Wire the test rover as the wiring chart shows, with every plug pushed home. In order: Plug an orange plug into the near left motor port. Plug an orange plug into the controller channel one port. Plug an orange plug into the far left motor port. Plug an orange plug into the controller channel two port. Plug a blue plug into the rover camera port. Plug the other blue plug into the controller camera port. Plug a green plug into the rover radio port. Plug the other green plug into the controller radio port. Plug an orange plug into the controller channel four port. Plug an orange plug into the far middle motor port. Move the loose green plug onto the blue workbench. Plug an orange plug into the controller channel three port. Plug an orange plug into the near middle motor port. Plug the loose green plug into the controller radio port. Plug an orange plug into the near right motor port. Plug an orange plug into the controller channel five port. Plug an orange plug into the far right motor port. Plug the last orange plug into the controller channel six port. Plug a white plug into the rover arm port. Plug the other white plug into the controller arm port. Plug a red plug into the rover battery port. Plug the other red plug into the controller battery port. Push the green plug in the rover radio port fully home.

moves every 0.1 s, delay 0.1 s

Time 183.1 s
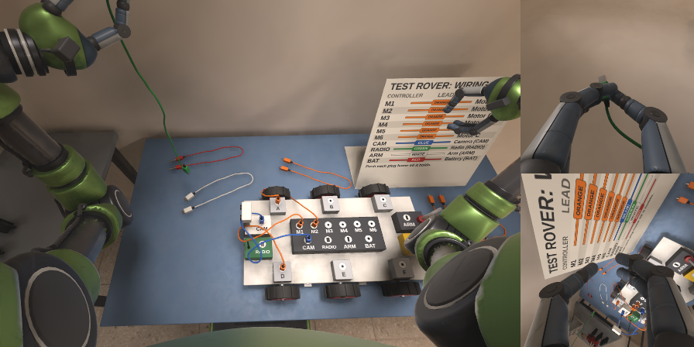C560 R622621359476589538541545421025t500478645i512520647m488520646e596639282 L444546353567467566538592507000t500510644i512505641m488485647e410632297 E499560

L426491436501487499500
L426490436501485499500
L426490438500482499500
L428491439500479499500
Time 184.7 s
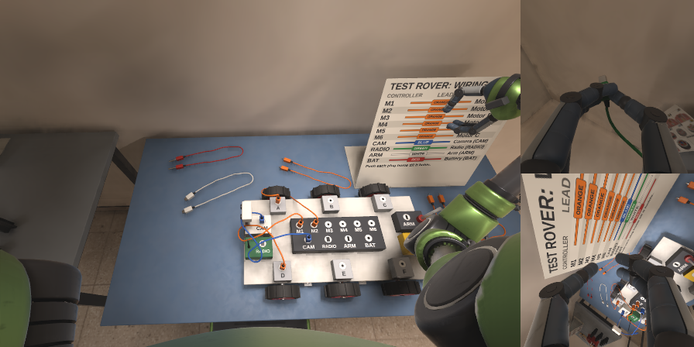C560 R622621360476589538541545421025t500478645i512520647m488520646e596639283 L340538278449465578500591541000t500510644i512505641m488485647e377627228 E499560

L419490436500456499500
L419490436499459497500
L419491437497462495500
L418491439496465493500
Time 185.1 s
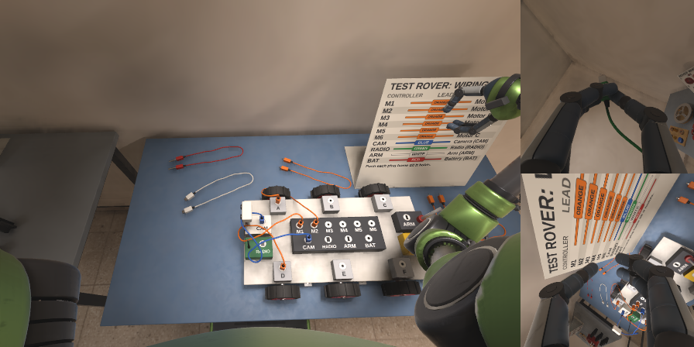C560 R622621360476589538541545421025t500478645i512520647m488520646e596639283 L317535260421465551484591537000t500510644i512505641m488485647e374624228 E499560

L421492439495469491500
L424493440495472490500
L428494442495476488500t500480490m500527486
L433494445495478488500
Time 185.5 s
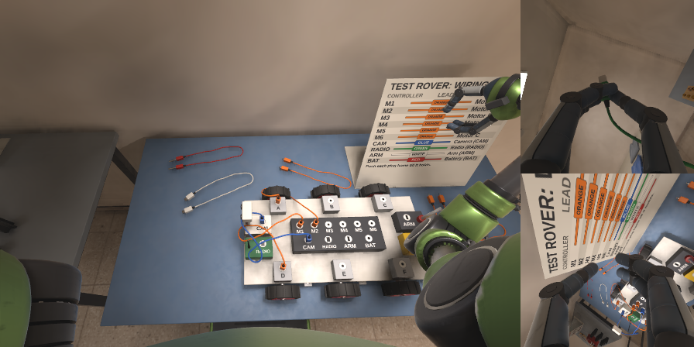C560 R622621360476589538541545421025t500478645i512520647m488520646e596639283 L291533241406474522480595526000t500510644i512505641m488485647e367614228 E499560

L439495450496481488500
L446495455496483488500
L452495460497485489500
L457495465497486490500
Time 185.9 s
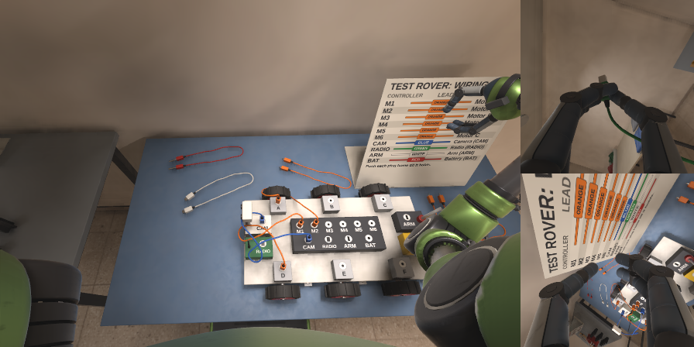C560 R622621360476589539542545421025t500478645i512520647m488520646e596639283 L268532222401489500490598517000t500510644i512505641m488485647e358598226 E499560

L463495470497488492500
L469496474497490493500
L475497479497493493500
L480498483498495494500
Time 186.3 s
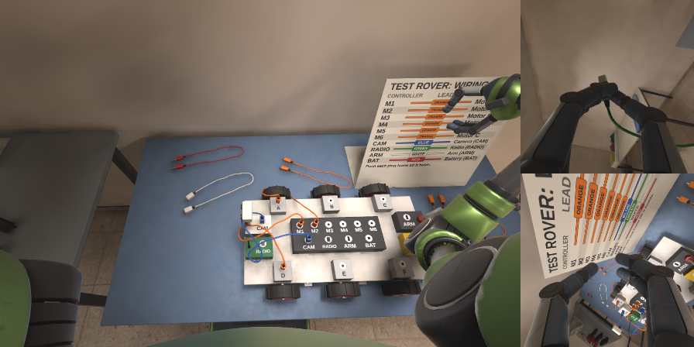C560 R622621360476589538542545421025t500478645i512520647m488520646e596639283 L256531212401498487497599513000t500510644i512505641m488485647e355587225 E499560

L486498487498496494500
L491498491498498494500t500483492i500506497m500526487
L495498495497499495500t500488495i500502499m500522490
L498498497498500496500t500494499i500497502m500517493
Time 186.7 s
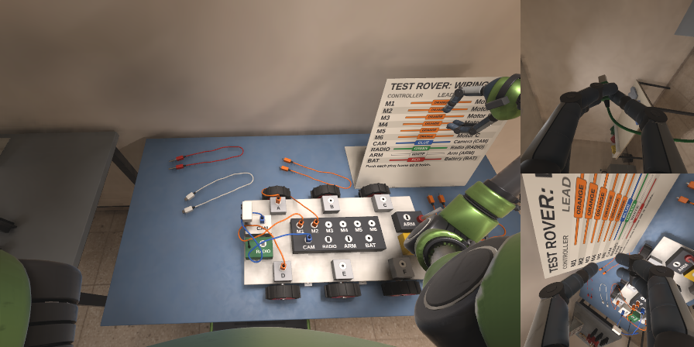C560 R622621360476589539542545421025t500478645i512520647m488520646e596639283 L251531208401505483503599511000t500511644i512505641m488485647e354581225 E499560

hold
Lt500493498
Lt500491496m500515493
hold
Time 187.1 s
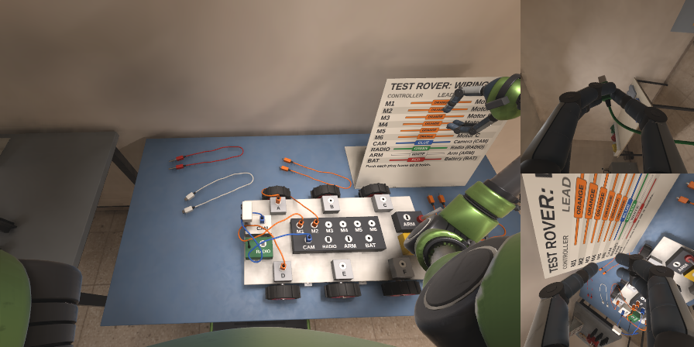C560 R622621360476589538542545421025t500478645i512520647m488520646e596639283 L250531208402507484506599509001t500513646i512503643m488487647e353579225 E499560

hold
hold
hold
L503499499
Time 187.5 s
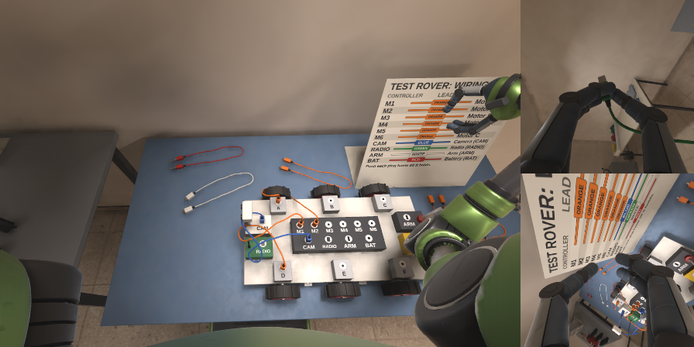C560 R622621360476589538542545421025t500478645i512520647m488520646e596639283 L250531208402507483506599509001t500513645i512503643m488486646e353579225 E499560

L504500498
hold
L503499498
hold
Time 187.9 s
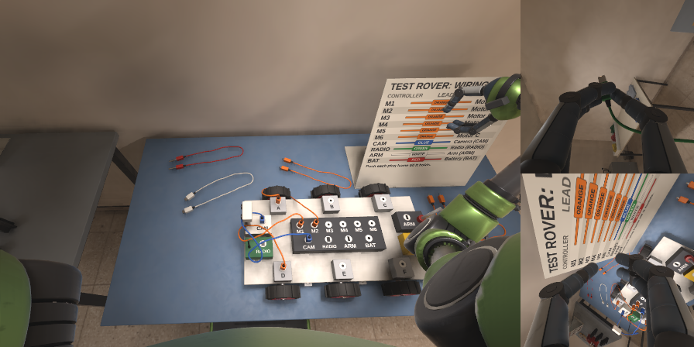C560 R622621360476589538542545421025t500478645i512520647m488520646e596639283 L251531208402507483506599509001t500513645i512503643m488486646e353580225 E499560

hold
hold
hold
hold
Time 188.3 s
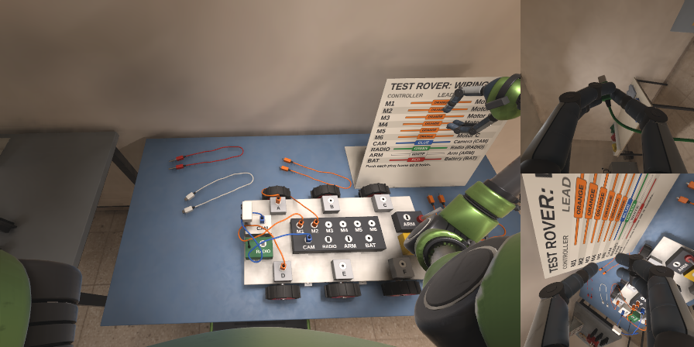C560 R622621360476589538542545421025t500478645i512520647m488520646e596639283 L251531208402507483506599509001t500513645i512503643m488486646e353580225 E499560

hold
hold
B500498499
B500492497
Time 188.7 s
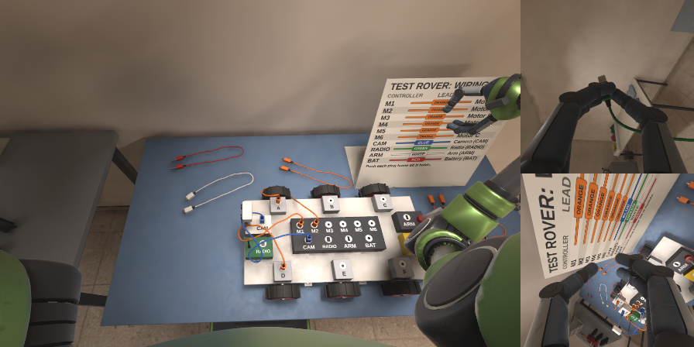C560 R622621360476589538542545421025t500478645i512520647m488520646e597639283 L251531208402507483506599509001t500513645i512503643m488487646e354580225 E499560

B500484494
L505497499 B499475491
B499467488
B499460485
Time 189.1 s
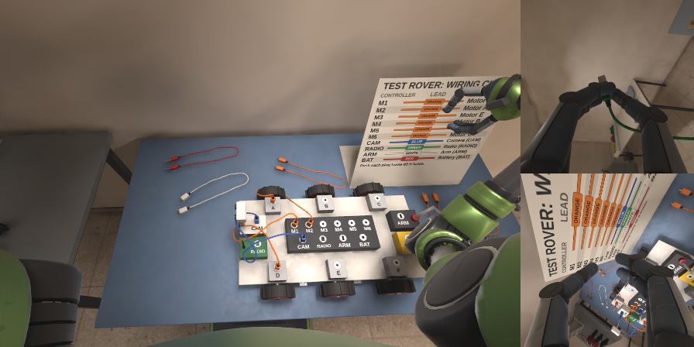C560 R623620360476589538542545421025t500478645i512520647m488520646e601638283 L252532208402507484506599509001t500513645i512503643m488487646e357580226 E499560

Lm500514495 B499454483
B498447480
B498442478
B497437476
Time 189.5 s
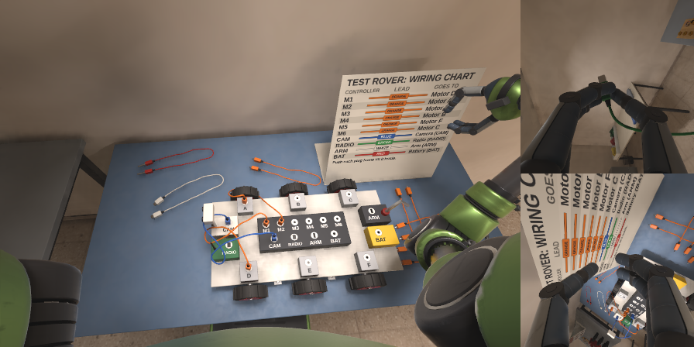C560 R623621360476589538542545421025t500478645i512520647m488520646e597638283 L251531208402507483506599509001t500513645i512503643m488486647e354580225 E499560

B497433475
B497429474
B497426472
B497424471
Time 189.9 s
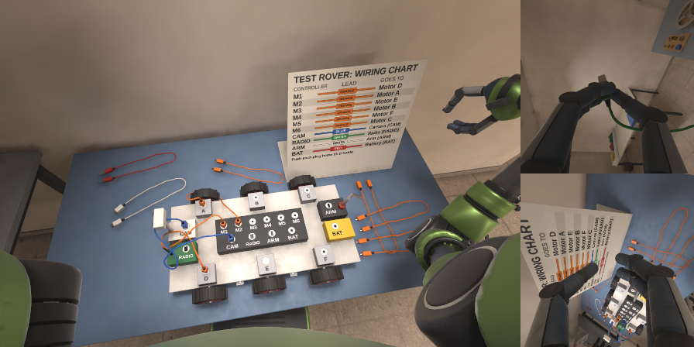C560 R623621360476589538542545421025t500478645i512520647m488520646e597638283 L251531208402507483506599509001t500513645i512503643m488486647e354580225 E499560

B497423471
B497424472
B496425472
B496427472
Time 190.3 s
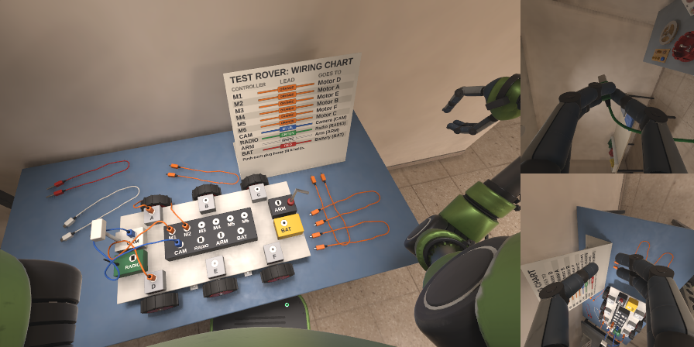C560 R622621360476589538541545421025t500478645i512520647m488520646e596639283 L251531208402507483506599509001t500513645i512503643m488486647e353580225 E499560

B497429473
B498432475
B498436476
B498441478
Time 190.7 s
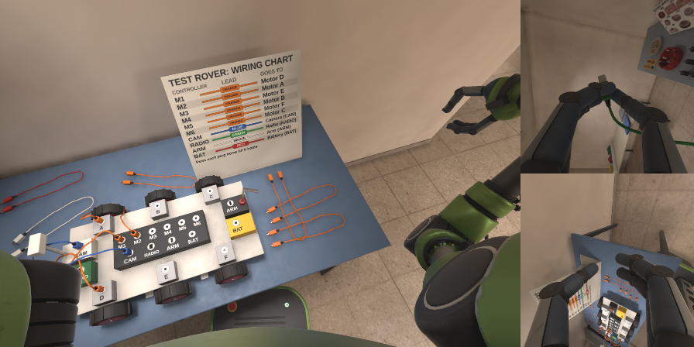C560 R622621360476589539541545421025t500478645i512520647m488520646e600639283 L251531208402507483506599509001t500513645i512503643m488486647e356580227 E499560

B498447480
B498454483
B498461485
B499467488
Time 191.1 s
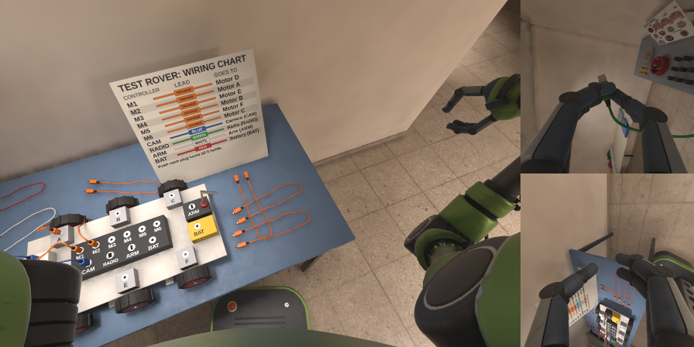C560 R622621360476589538541545421025t500478645i512520647m488520646e595639283 L251530208402507483505599509001t500513645i512503643m488486647e352580225 E498560

B499475490
B500483493
B500491496
hold
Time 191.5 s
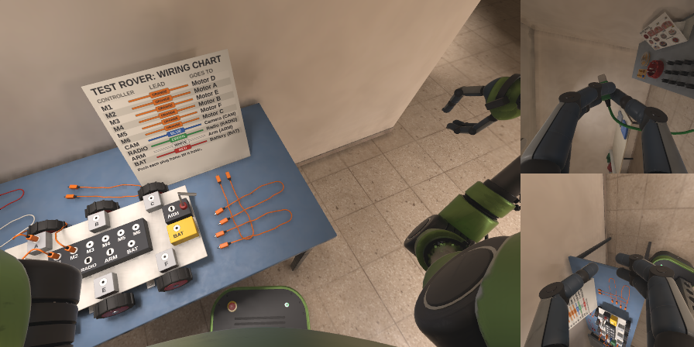C560 R622621360476589538541545421025t500478645i512520647m488520646e596639283 L251530208402507483505599509001t500513645i512503643m488486647e352580225 E498560

hold
hold
hold
hold
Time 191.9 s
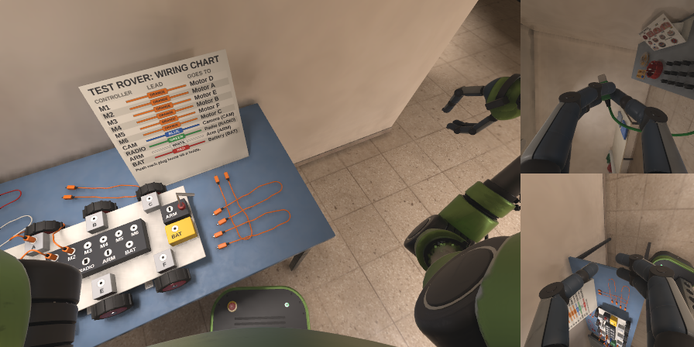C560 R622621360476589539542545421025t500478645i512520647m488520646e597639283 L251531208402507483506599509001t500513645i512503643m488486647e354580225 E499560

hold
hold
hold
hold
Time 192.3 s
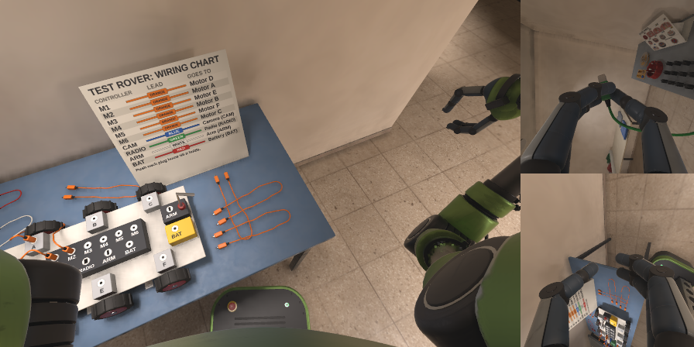C560 R622621360476589538541545421025t500478645i512520647m488520646e596639283 L251531208402507483506599509001t500513645i512503643m488486647e353580225 E499560

hold
hold
hold
hold
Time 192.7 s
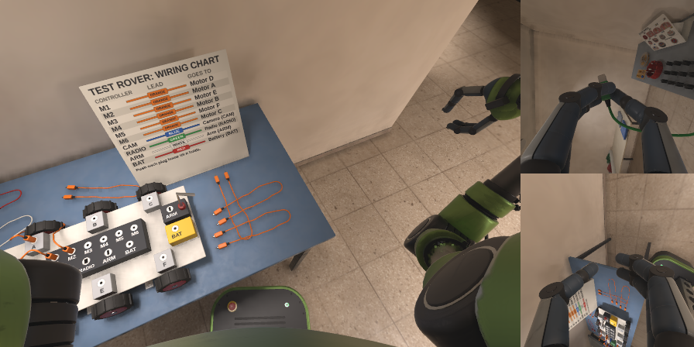C560 R622621360476589538542545421025t500478645i512520647m488520646e597639283 L251531208402507483506599509001t500513645i512503643m488486647e353580225 E499560

hold
hold
hold
hold
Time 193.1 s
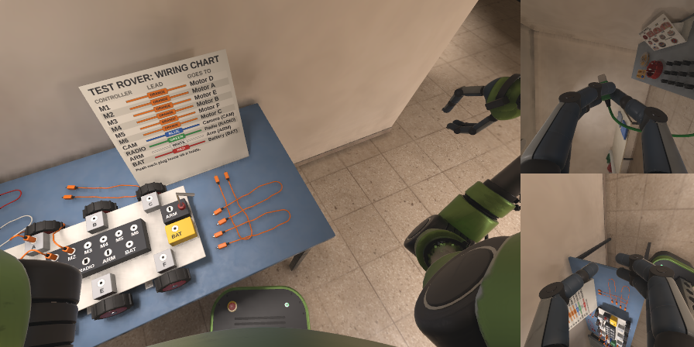C560 R622621360476589538542545421025t500478645i512520647m488520646e596639283 L251531208402507483506599509001t500513645i512503643m488486647e353580225 E499560

hold
hold
hold
hold
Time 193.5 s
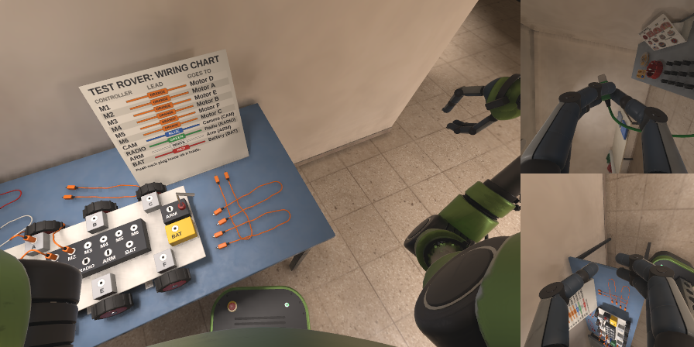C560 R622621360476589538542545421025t500478645i512520647m488520646e596639283 L251531208402507483506599509001t500513645i512503643m488486647e353580225 E499560

hold
L501501498
L501504498
L501510499501500499500
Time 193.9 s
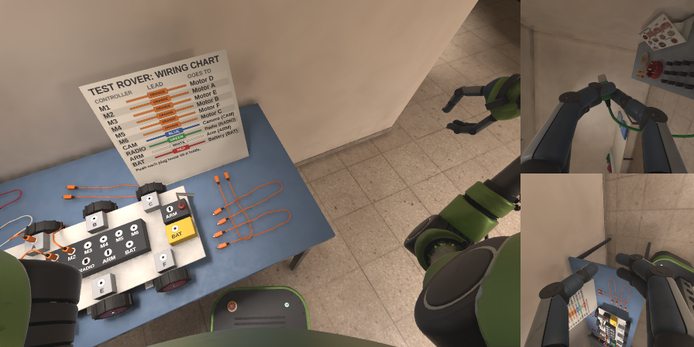C560 R622621360476589538542545421025t500478645i512520647m488520646e596639283 L251531208402507483506599509001t500513645i512503643m488486647e353580225 E499560

L501515499501500498500
L500520499501500497500
L499523499501500496500
L499525500501501495500
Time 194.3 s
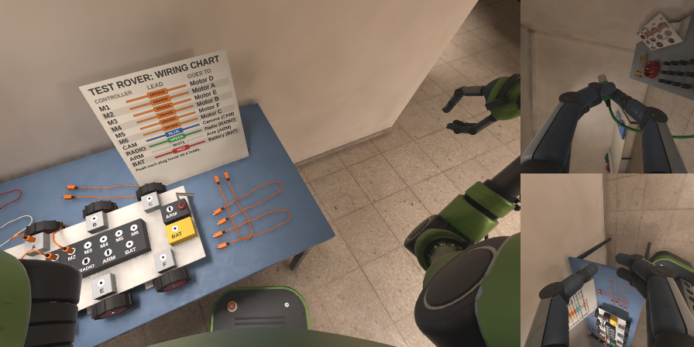C560 R622621360476589538542545421025t500478645i512520647m488520646e596639283 L251535208402509483507599510001t500513645i512503643m488486647e354582225 E499560

L500525500500501495500
L501525500499502495500
L501526500498503495500
L501528501496504495500
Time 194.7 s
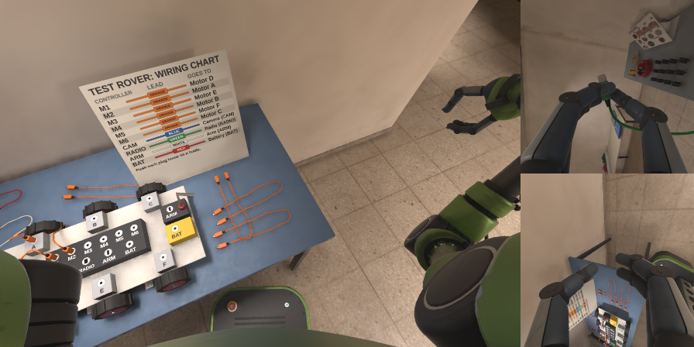C560 R622621360476589538542545421025t500478645i512520647m488520646e596639283 L250544208402514485513599510001t500513645i512503643m488486647e355586226 E499560

L501531501494506494500
L502544501491508492500
L504559501489510490500
L509578503485514487500
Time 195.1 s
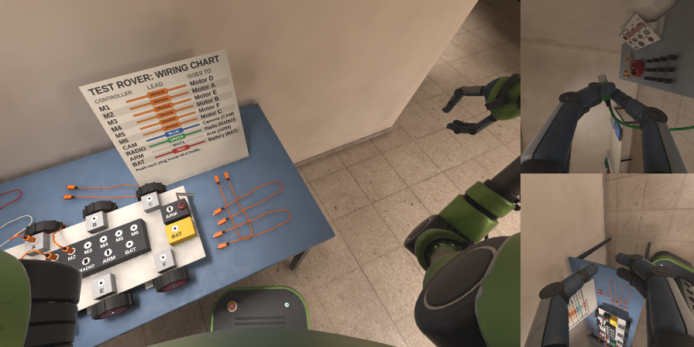C560 R622621360476589538542545421025t500478645i512520647m488520646e596639283 L250557209403521490521598501001t500513645i512503643m488486647e357594226 E499560

L515590507482517485500
L524592513477521484500
L532588520473524484500t500489495i500501499m500515494
L542579527469527485500t500486494i500503498m500517493
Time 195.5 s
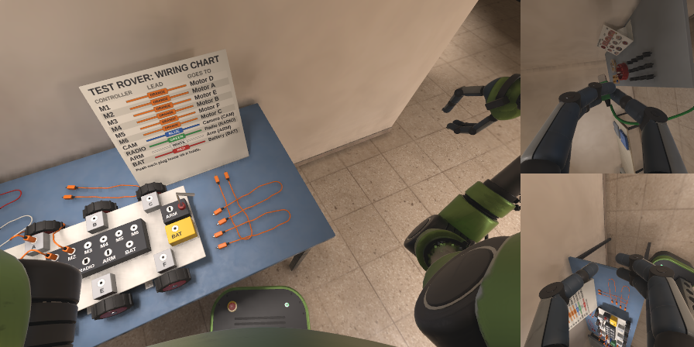C560 R622621360476589538542545421025t500478645i512520647m488520646e597639284 L255585213407536503534591476001t500512645i512503643m488486647e364610228 E499560

L550571532465528485500t500484492i500505497m500519491
L557563535463527486500t500482491i500506496m500521490
L562556536462525486500t500480490i500508496m500524489
L565551536463521487500t500478488i500509495m500526487
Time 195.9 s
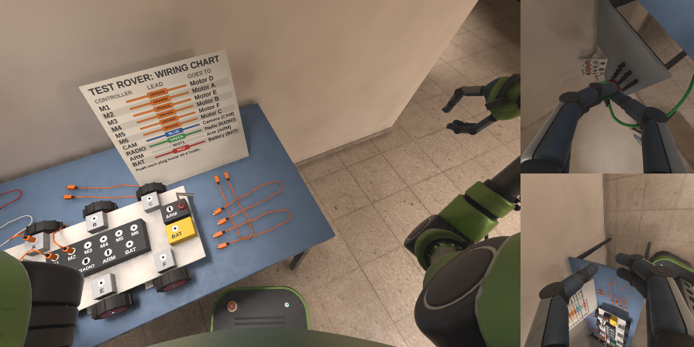C560 R622621360476589538542545421025t500478645i512520647m488520646e596639283 L268606221415551513534572439000t500511644i512504642m488486647e373623234 E499560

L566547537466517487500
L567543539469513488500t500479489
L566540542472511489500
L566537543475509490500
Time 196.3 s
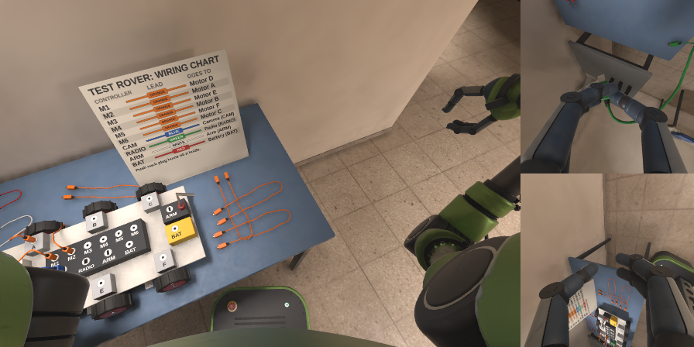C560 R622621360476589538542545421025t500478645i512520647m488520646e596639283 L289623233425566507525537411000t500511644i512506641m488486647e388639244 E499560

L565536543478508491500
L563536542481507492500
L561537541483507492500
L557539540485508493500
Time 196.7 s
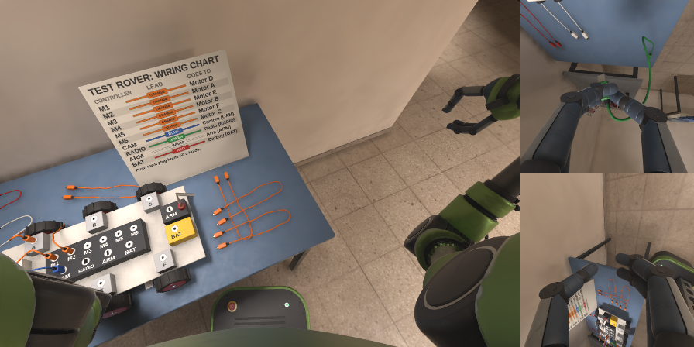C560 R622621360476589538541545421025t500478645i512520647m488520646e596639283 L313637248434575494518508402000t500511644i512506641m488486647e412651253 E499560

L553543537486508493500
L546552533488509492500
L538561527489508491500
L526562518492507492500t500485493i500504498m500523489
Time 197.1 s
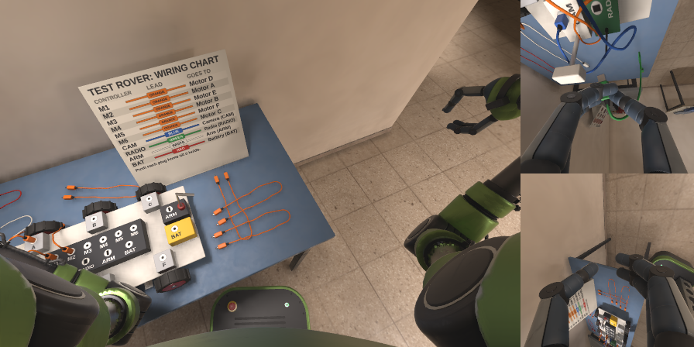C560 R622621360476589538541545421025t500478645i512520647m488520646e596639283 L330651260439578487509491401000t500511644i512506641m488486647e429656251 E499560

L515555511494504495500t500491496i500499500m500518492
L506542505496502498500i500497502m500512496
L502531501
L501521500
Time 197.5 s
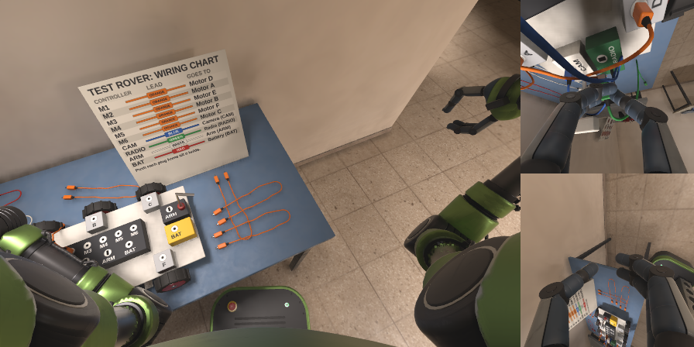C560 R622621360476589538541545421025t500478645i512520647m488520646e596639283 L335668264442580484504483402000t500511644i512503642m488485647e436657248 E499560

L500514500500500501500
Lt500489496i500501500m500514495
Lt500486494i500502499m500516494
Lt500484492i500504497m500518492
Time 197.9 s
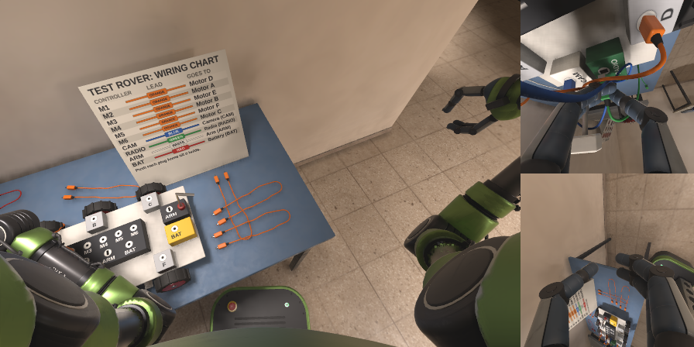C560 R622621360476589538541545421025t500478645i512520647m488520646e596639283 L335673264442580484504483402000t500511644i512503642m488485648e437657248 E499560

Lt500489496i500501500m500515495
Lt500491496i500499501m500514495
hold
hold
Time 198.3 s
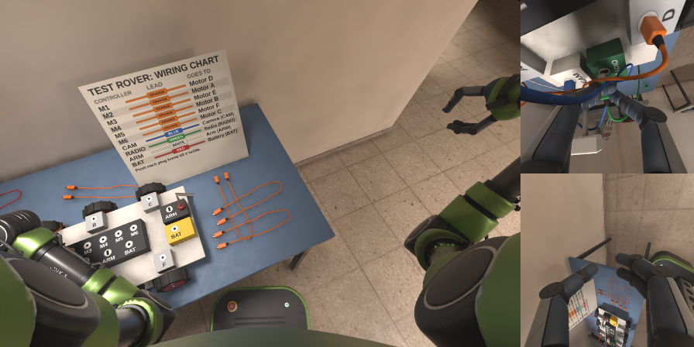C560 R622621360476589538541545421025t500478645i512520647m488520646e596639283 L335673264442580484504483402000t500510644i512503643m488484648e437657248 E499560

Lt500488495i500502499m500517494
Lt500485493i500504498m500519493
L498501499t500484492i500505497m500520492
Lt500489495i500501500m500516494
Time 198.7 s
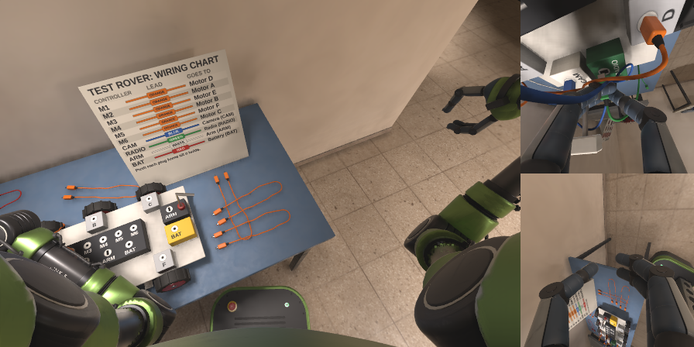C560 R622621360476589538541545421025t500478645i512520647m488520646e596639283 L335673264442580484504483402000t500510644i512503642m488484648e437657248 E499560

Lt500491496m500515494
hold
Lt500489496m500516494
Lt500487494i500503499m500518493
